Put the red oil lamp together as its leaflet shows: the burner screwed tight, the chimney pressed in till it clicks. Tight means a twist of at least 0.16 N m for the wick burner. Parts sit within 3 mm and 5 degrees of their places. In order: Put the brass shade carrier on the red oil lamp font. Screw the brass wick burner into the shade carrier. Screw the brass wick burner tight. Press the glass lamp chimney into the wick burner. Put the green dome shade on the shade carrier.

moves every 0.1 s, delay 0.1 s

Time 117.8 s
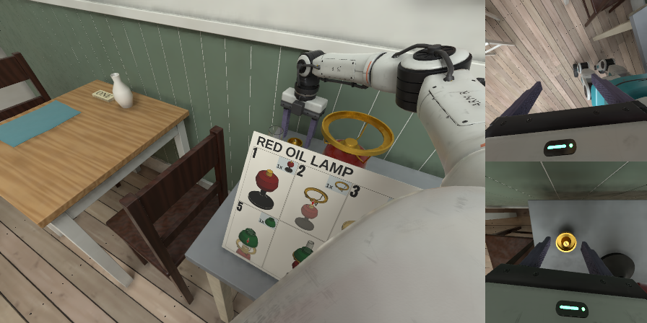C545 R543628401500600500579500439077e570540334 L415555209500600500580500560128e401505137 E463545

R501511500
R501506500
R500502500
hold
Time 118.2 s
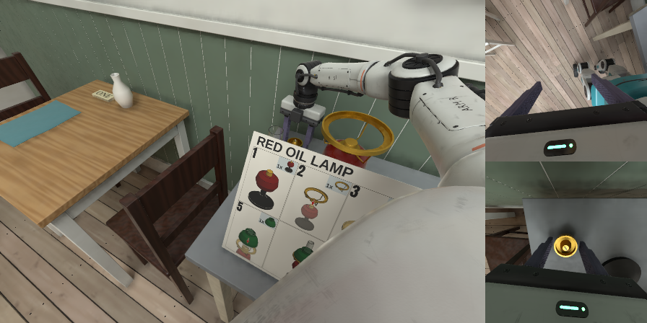C545 R543633401500600500579500439068e569542334 L415555209500600500580500560128e401505137 E463545

R500500500
R500500500500500500460
R500500500500500500460e499495500
R500500500500500500460e499495500
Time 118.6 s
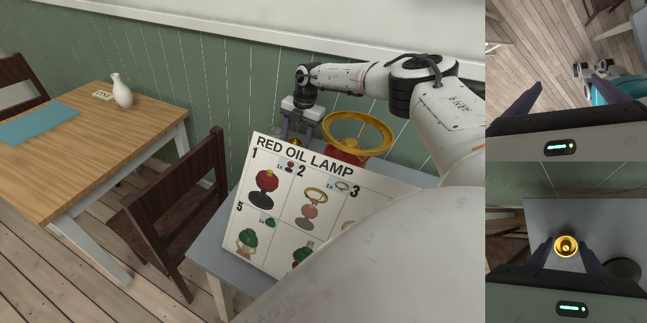C545 R543633401500600500579500439068e569541335 L415555209500600500580500560128e401505137 E463545

Re500500500
hold
R501500500500500500460
R500500500500500500490
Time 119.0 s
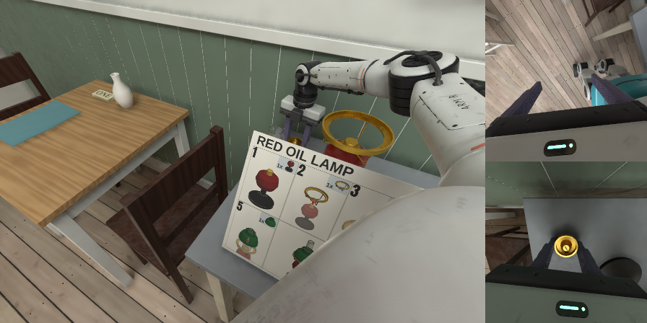C545 R543632401500600500580500439053e569540335 L415555209500600500580500560128e401504137 E463545

R500500500500500500490
R500500500500500500490
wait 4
R500494500
R500486499
R500473497
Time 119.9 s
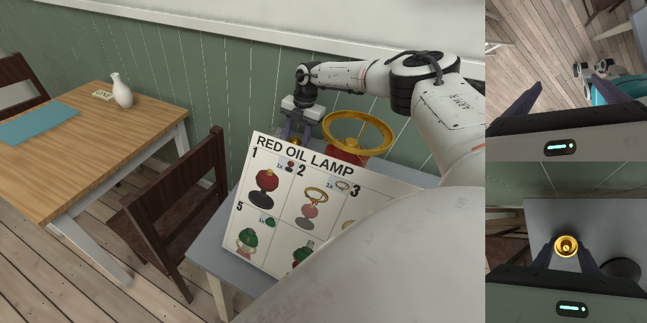C545 R543630401500600500579500439053e570539334 L415555209500600500580500560128e401504137 E463545

R500461495
R500451491
R500447487
R501446486
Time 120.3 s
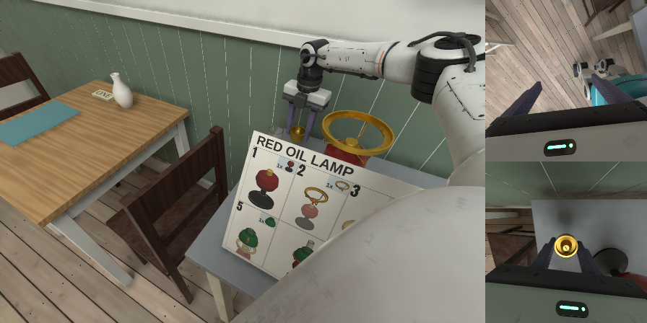C545 R543612398500600501580501439053e579531331 L415555209500600500580500560128e401504137 E463545

R501446486
R500445486e511481492
R500446486
R500449487
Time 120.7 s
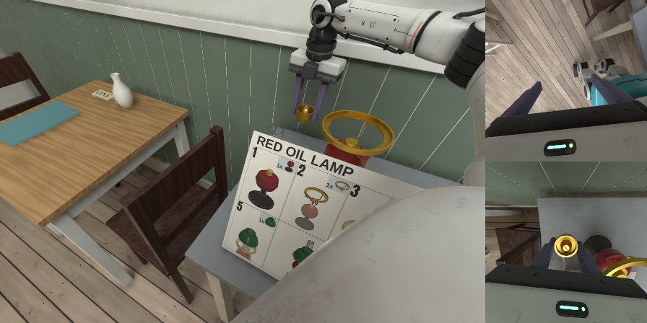C545 R543588392500600501580501439053e585523328 L415555209500600500580500560128e401505137 E463545

R501454488
R501461490
R500470492
R499480495
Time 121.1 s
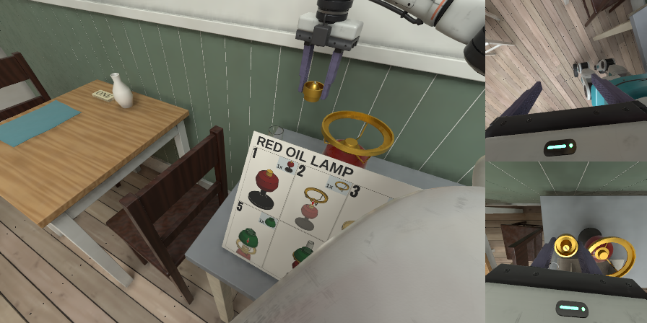C545 R544570387500600501579501439053e585519326 L415555209500600500580500560128e401505137 E463545

R500488498
R500494499
hold
hold
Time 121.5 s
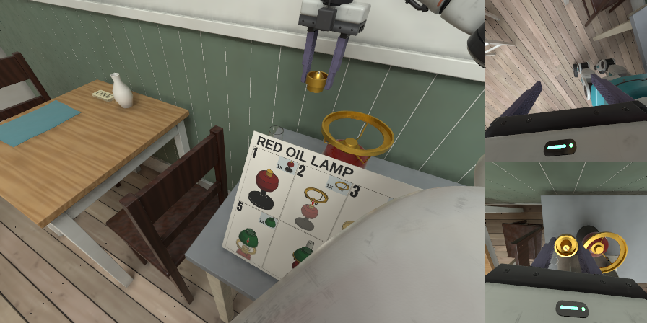C545 R544565386500600500580500439053e585518326 L415555209500600500580500560128e401505137 E463545

hold
B500500498
B500500490
B501500480
R501500500 B502500469
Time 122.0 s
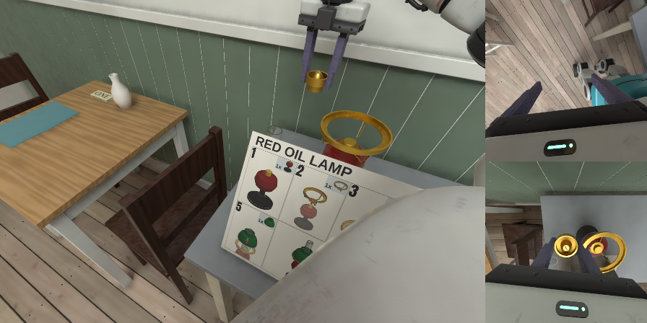C545 R544565386500600500580500439053e586518326 L415555209500600500580500560128e400505138 E463545

R502500500 L500500501 B504500460
B504500451
B505500443
B505500436
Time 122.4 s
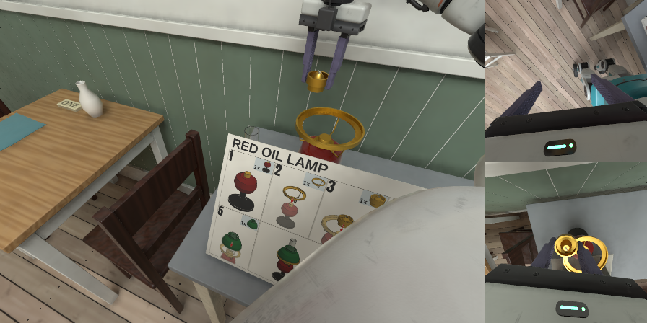C545 R544565386500600500580500439053e588518325 L415555209500600500580500560128e399504140 E463545

R501500500 B505499430
L500500501 B506499426
B506500424
B506500422
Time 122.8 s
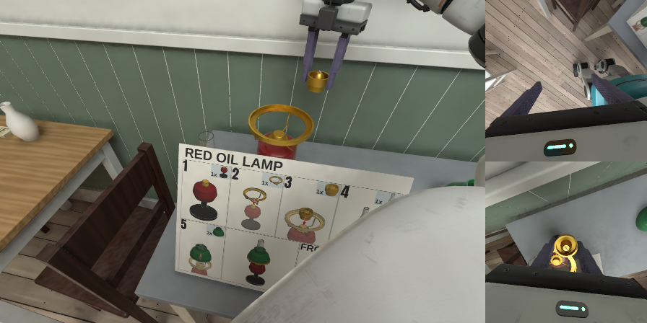C545 R544565386500600500579500439053e589519324 L415555209500600500580500560128e398504141 E463545

R500499499 B506499422
B506499423
B506500427
B506500431
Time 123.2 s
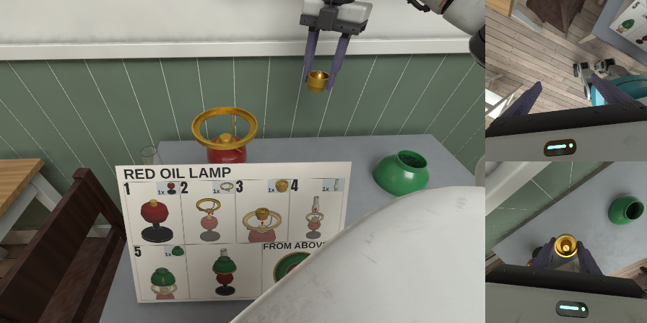C545 R544565386500600500580500439053e588519324 L415555209500600500580500560128e399504140 E463545

B505500436
R499500500 B504500443
B504500452
L500500499 B504500460
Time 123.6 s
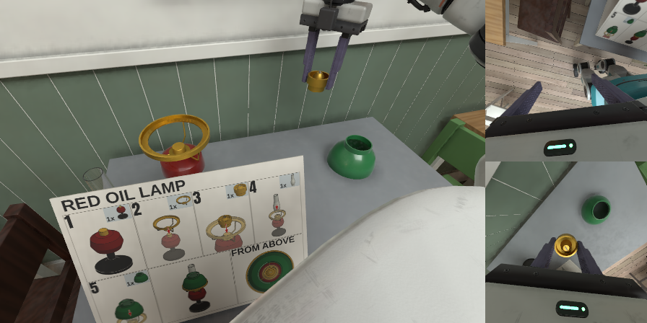C545 R544565386500600500580500439053e587519325 L415555209500600500580500560128e399504139 E463545

B503500470
R499500500 B501500480
L500500499 B500500490
R499499500
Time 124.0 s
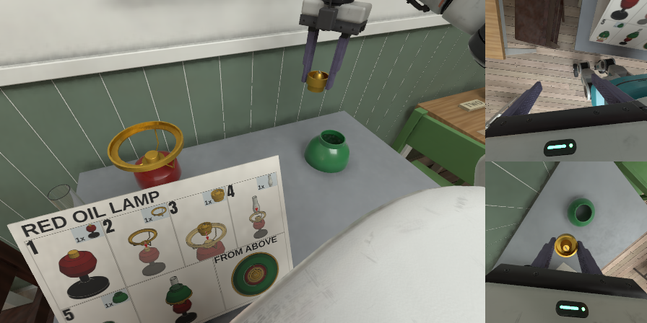C545 R544565386500600500580500439053e586518326 L415555209500600500580500560128e401504137 E463545

hold
L500500500
R500500500
hold
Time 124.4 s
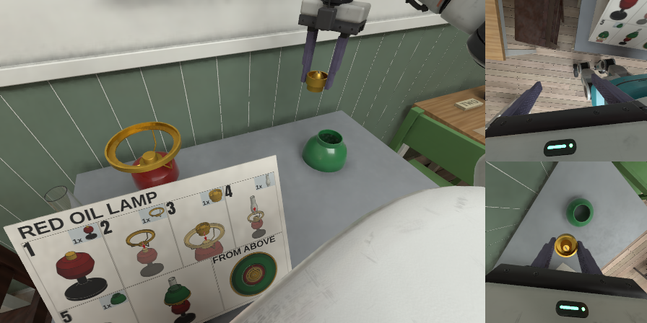C545 R544565386500600500580500439053e585518326 L415555209500600500580500560128e401505137 E463545

hold
R494499497500498500500
R486498494500496500500
R473497489500492500500
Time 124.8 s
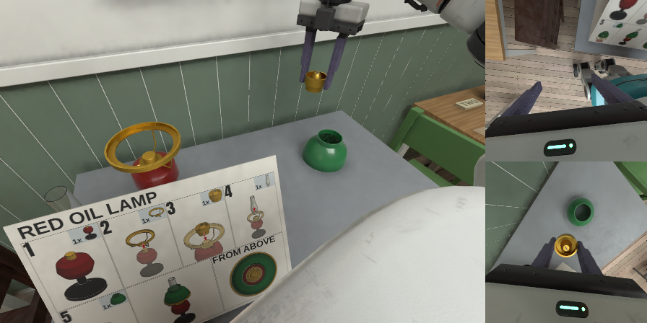C545 R541565385500600500581500442053e584518327 L415555209500600500580500560128e401505137 E463545

R461496484500487500500
R453495481500482500500
R448494479500479500500
R446494478499476501500
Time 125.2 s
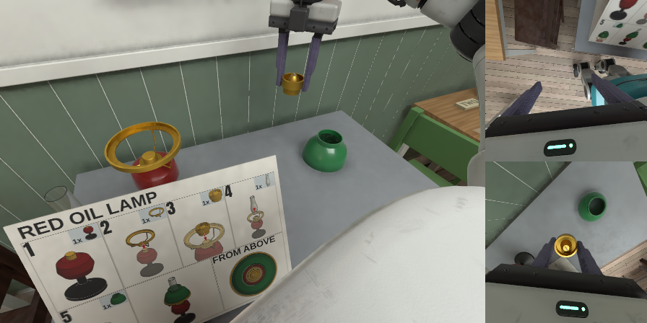C545 R521563377501600501593500464053e577516330 L415555209500600500580500560128e401505137 E463545

R446495477499475501500e471489507
R447495477500474501500e469488506
R447494478500472500500e465490505
R446495478500472500500e461492505
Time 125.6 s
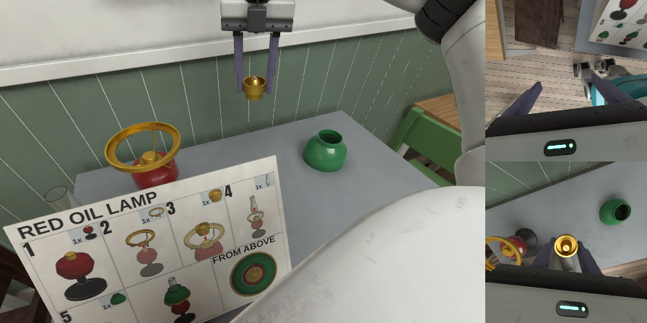C545 R498561367500600500600500504053e562511333 L415555209500600500580500560128e401504137 E463545

R446496478500473501500e460493503
R447499478500473501500
R447501478500473501500
R446504478500473500500
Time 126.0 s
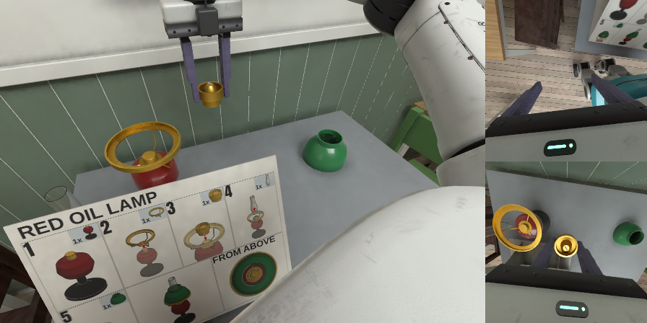C545 R474560357500600500589500545053e543509333 L415555209500600500580500560128e401504137 E463545

R447508478500474500500
R447512479500475501500
R450516480500476501500
R459523483501479501500
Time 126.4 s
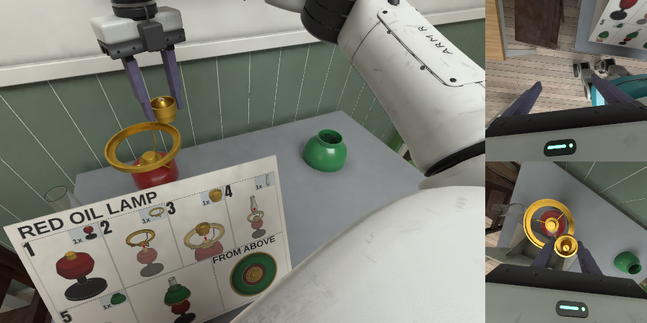C545 R451565347500600499565500576053e522511329 L415555209500600500580500560128e401504137 E463545

R470528488501484501500
R484531494500491501500
R494529498
R499522499e502507503
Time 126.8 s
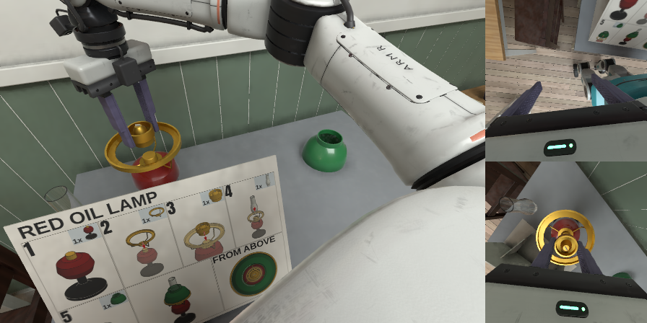C545 R442578343500600500553500585053e516518328 L415555209500600500580500560128e401505137 E463545

R500513500
R500505500500500500500
hold
hold
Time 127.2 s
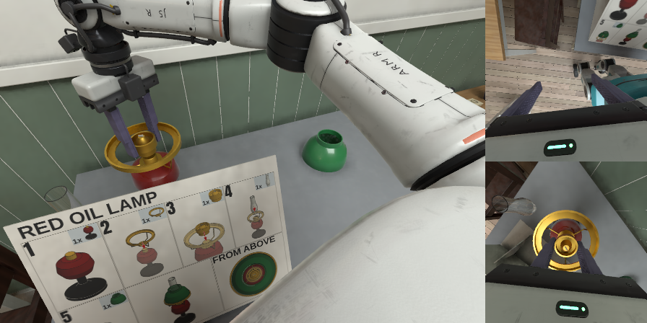C545 R442582343500600500553501585053e516519329 L415555209500600500580500560128e401505137 E463545

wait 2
R500501500
R501503500
R501504500
R501504500501500500500
R501505499
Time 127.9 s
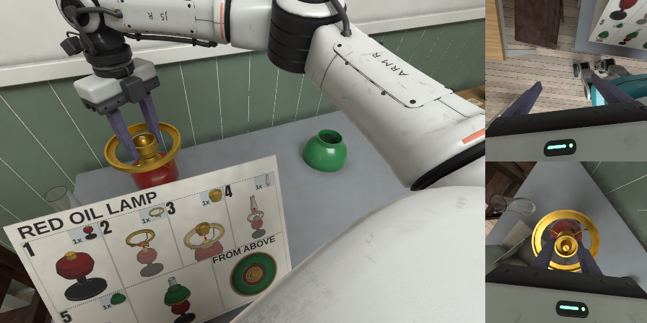C545 R442583343500600500553500585053e517519329 L415555209500600500580500560128e401505137 E463545

R501505500
R500505500
R500506500
R500506500
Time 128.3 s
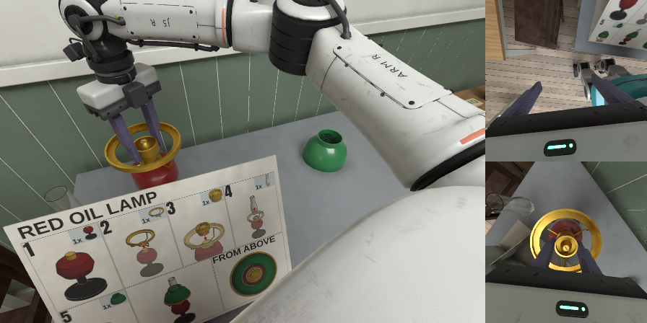C545 R443586343500600501553500585053e517520329 L415555209500600500580500560128e401505137 E463545

R500505500
R500505500
R500505500
R500503500
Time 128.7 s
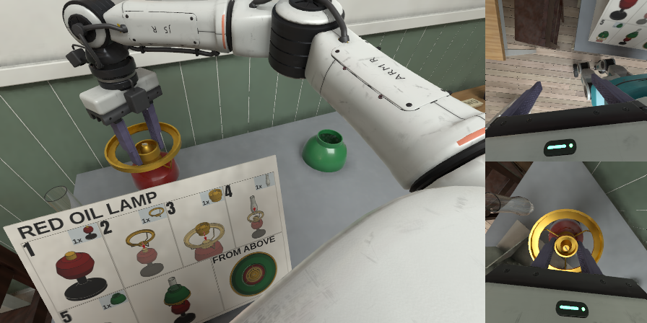C545 R442588343499600500553500585053e517521330 L415555209500600500580500560128e401505137 E463545

R500500500
hold
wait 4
R501500500500506500500
R501500500500521500500
